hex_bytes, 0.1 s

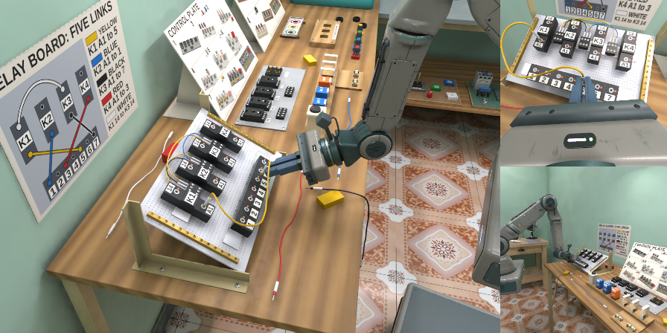R 39 610 726, -93 37 1, -6 -16 99, 5. Base. Camera 708, -1 64 77, 100 1 0

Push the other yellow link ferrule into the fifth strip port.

7F07FD80E800800800FFF800800800
